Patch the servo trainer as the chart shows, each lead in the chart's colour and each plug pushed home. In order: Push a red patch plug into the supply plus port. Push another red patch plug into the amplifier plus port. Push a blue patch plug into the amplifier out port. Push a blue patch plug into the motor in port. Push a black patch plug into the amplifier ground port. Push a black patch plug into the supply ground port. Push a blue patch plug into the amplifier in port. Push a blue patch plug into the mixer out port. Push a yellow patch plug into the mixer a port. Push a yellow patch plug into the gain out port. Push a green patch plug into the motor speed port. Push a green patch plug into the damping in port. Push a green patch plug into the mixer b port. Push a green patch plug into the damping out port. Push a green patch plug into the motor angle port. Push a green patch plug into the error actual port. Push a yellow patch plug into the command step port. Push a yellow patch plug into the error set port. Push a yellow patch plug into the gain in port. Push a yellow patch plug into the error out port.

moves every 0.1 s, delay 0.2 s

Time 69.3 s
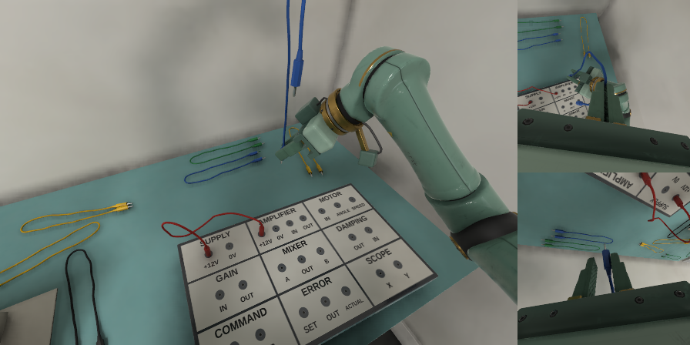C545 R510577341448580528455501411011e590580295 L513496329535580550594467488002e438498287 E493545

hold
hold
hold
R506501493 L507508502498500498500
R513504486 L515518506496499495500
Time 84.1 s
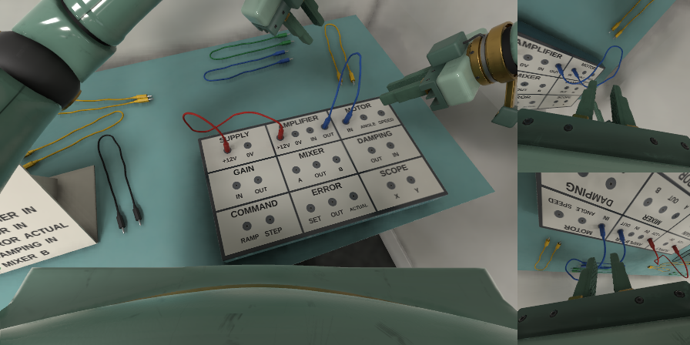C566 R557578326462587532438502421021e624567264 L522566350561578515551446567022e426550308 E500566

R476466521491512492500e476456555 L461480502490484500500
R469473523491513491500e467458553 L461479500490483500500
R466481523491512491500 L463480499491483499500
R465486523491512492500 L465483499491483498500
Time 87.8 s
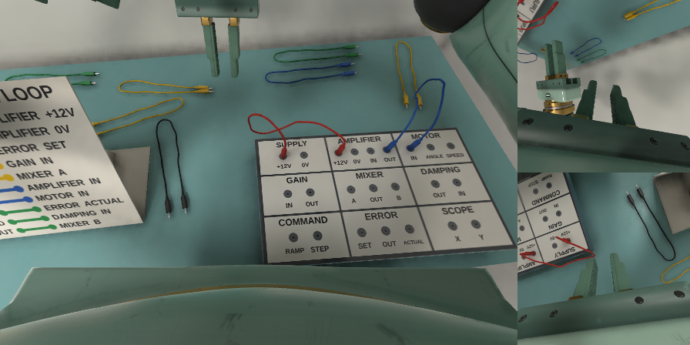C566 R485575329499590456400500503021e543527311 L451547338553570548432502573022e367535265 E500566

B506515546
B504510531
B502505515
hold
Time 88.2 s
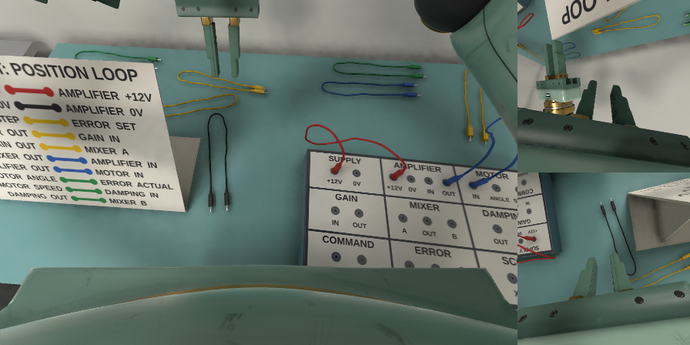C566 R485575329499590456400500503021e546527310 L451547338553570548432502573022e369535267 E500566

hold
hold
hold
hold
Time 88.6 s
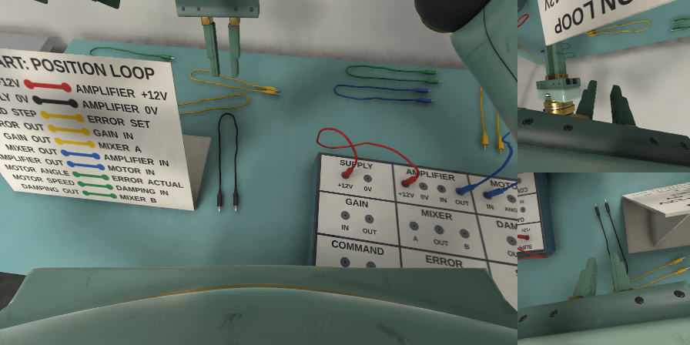C566 R485575329499590456400500503021e547527309 L451547338553570548432502573022e370535268 E500566

hold
R500516497500499500500
R500533495
R500547492500498500500
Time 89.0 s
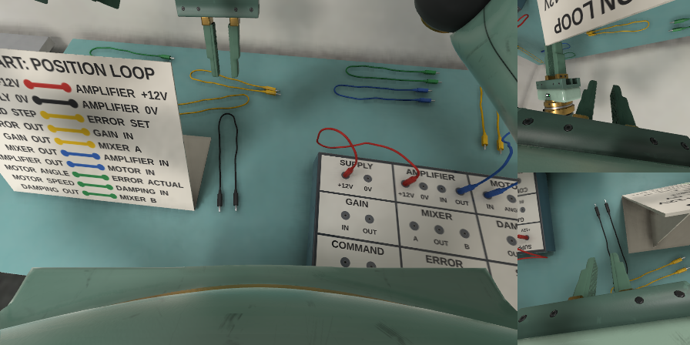C566 R485575329499590456400500503021e547528309 L451547338553570548432502573022e370535268 E500566

R500552491500497501500
R499555491500497501500
R500555492
R502554493501498500500
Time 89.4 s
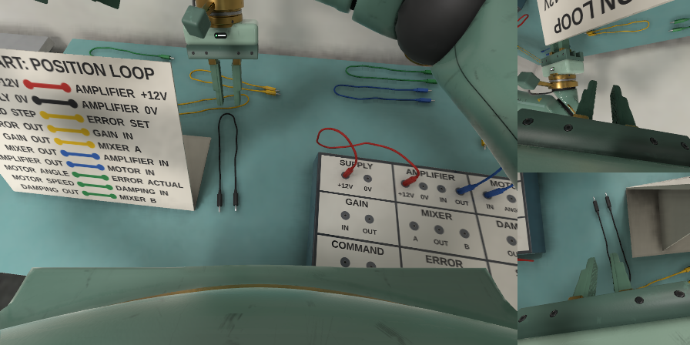C566 R485595326500589455400500499021e548542309 L451547338553570548432502573022e370535268 E500566

R504551493501497500500
R503543494
R501532495
R500523498
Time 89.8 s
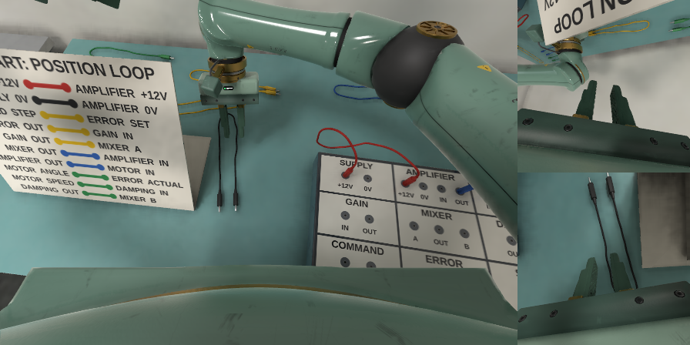C566 R486620322502589455400500495021e548556306 L451547338553570548432502573022e370535268 E500566

R500516499
R500508500
R500502499500499501500
hold
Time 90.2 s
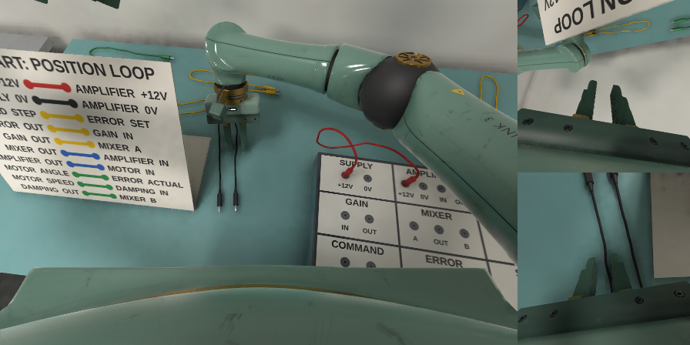C566 R486627322502590456400500495021e546560305 L451547338553570548432502573022e370535268 E500566

R500501500500500500500
hold
hold
R500501500500500500479
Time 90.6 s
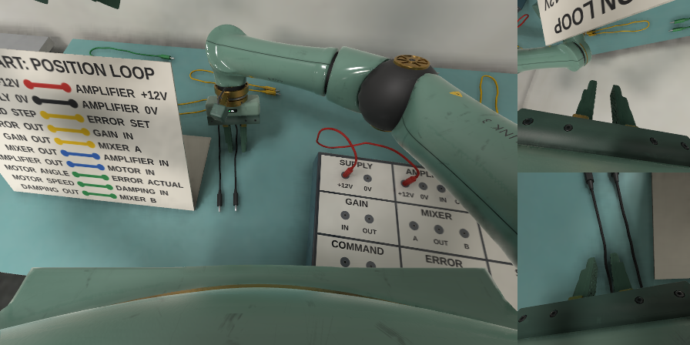C566 R486627322502590456400499495021e546560305 L451547338553570548432502573022e370535268 E500566

hold
hold
hold
hold
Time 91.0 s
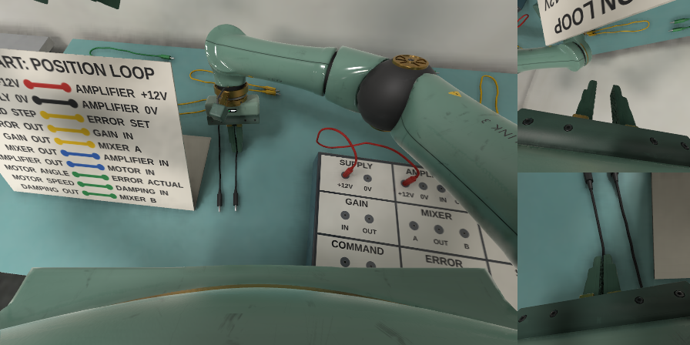C566 R486627322502590455400500495002e546560305 L451547338553570548432502573022e370535268 E500566

hold
R500487500501501501500 L502499499500500500518
R501473500501502502500 L503498497499500500500
R501457500500503503500 L506496495498500500500
R502449499500503504500 L507496494
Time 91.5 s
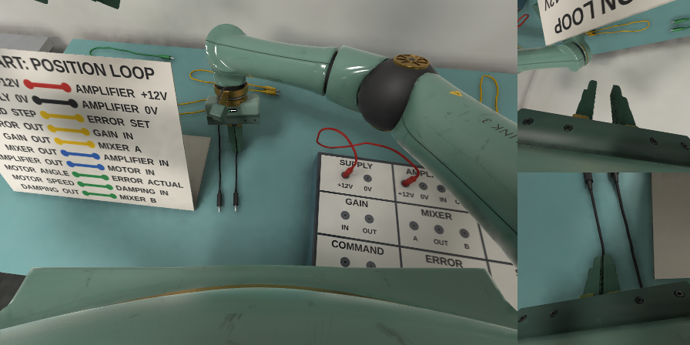C566 R486623322501590456400499496002e549557306 L452547338553570548432503573039e370535268 E500566

R501443497500504505500 L507497494498499501500
R501441495500505506500e522473507 L507496494498499501500
R501442494500506506500 L507496494498500500500
R501444493500506507500 L506496494498500500500
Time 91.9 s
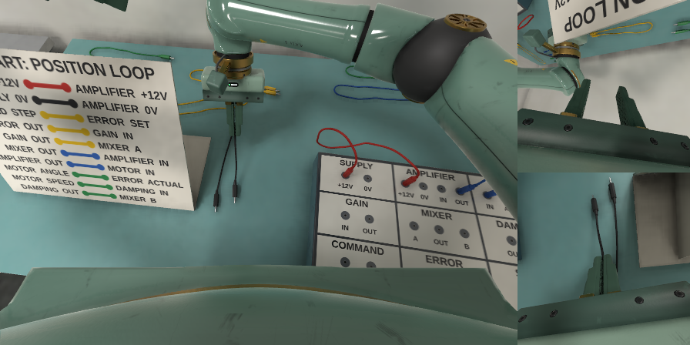C566 R486599321491590458400491502002e558546310 L455545336552572546431504572040e371534270 E500566

R500443492500506507500 L506496494498500500500
R499443493500507508500 L507496493498500500500
R498442493501507508500 L507496493497500500500
R499442492501507509500e517475497 L507496494
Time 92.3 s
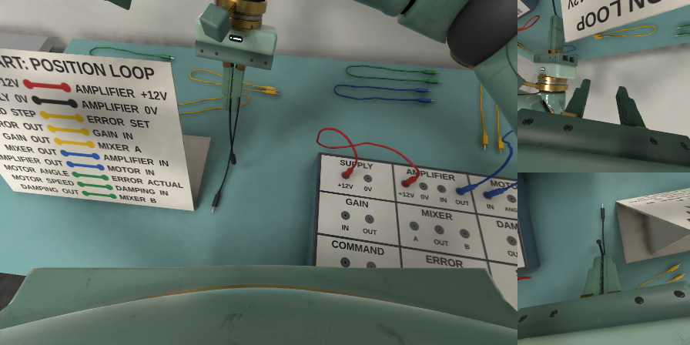C566 R486578319480589460402482510002e567534310 L457544333553573544431506572040e372533272 E500566

R500441492501507509500e516476496 L506497494498499500500
R501441493502508509500e515475495 L506497493498499500500
R502443493502508509500 L506496493498500500500
R503444493502508509500 L506496494498500500500
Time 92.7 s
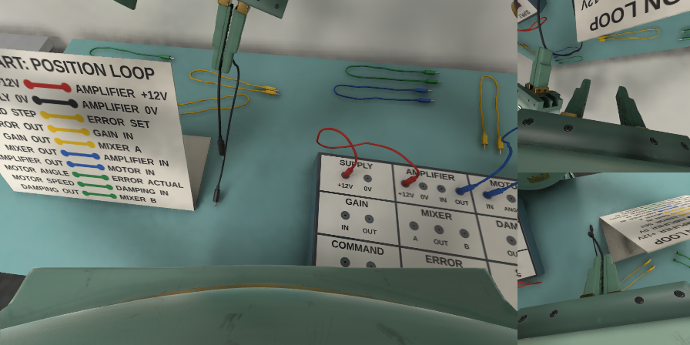C566 R486553317464587465407469520002e574523309 L460543331552574542430509571040e373531274 E500566

R504442493502508509500 L507496494497499500500
R504441494502507509500 L507496494
R503443495503507509500 L506497494498500500500
R502443495503507509500 L506497495498500500500
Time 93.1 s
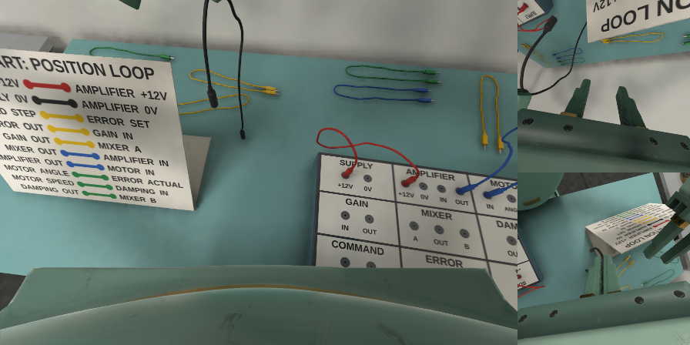C566 R487526314448582474415456530002e580511305 L463541328552576540430511570040e375529276 E500566

R502443493503508509500 L506496495498500500500
R503444492503507509500e503477489 L506496494498499500500
R502447493503506508500 L506496494498499500500
R501454495503506507500 L505497495498500500500
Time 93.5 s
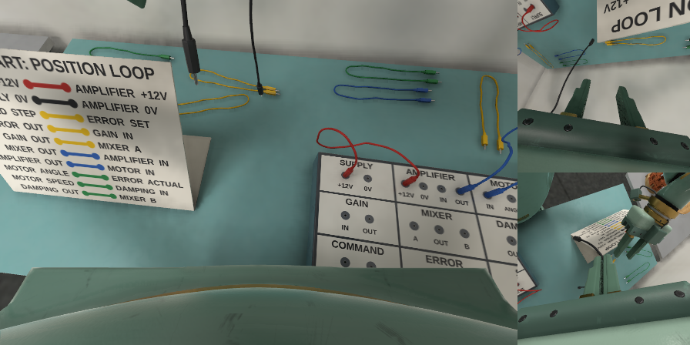C566 R488502312436575484425444536002e582501300 L465540326551577538429513569040e376528278 E500566

R499465496502505506500 L504498496498500500500
R499475497502503504500 L502498497
R499486498
hold
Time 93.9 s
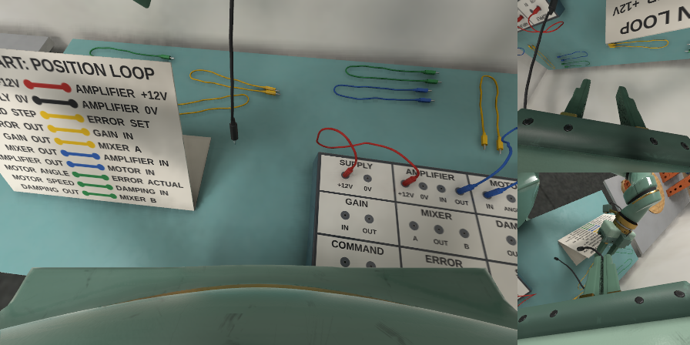C566 R489486310429570491433437539002e582494296 L467539325551578536429515569040e377526279 E500566

L501499500
L501499500
hold
hold
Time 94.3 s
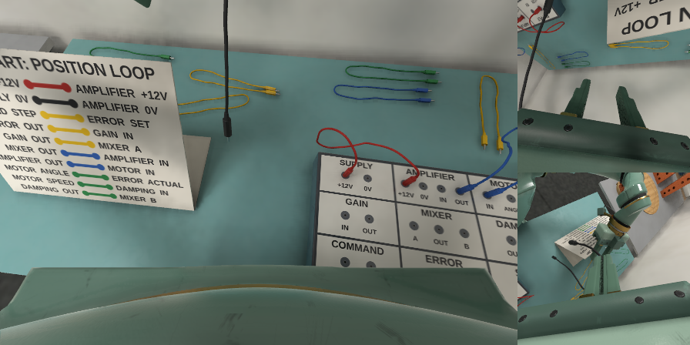C566 R488485310429570492433437539002e581493296 L467539325551578536429515569040e377526280 E500566

L499500499
L499500499
R500500499
L500499499
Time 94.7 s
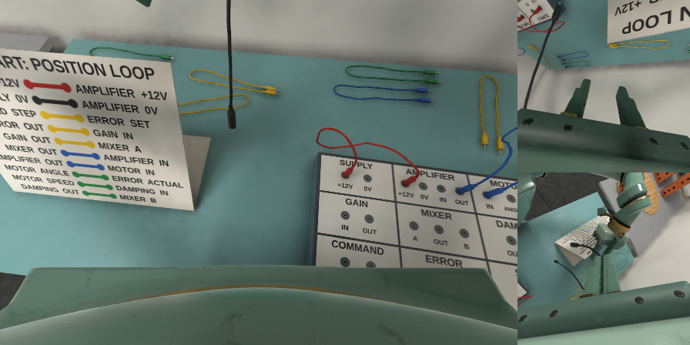C566 R488485310429570492433437539002e582493296 L467539325551578536429515569040e377526279 E500566

hold
hold
hold
B499499500
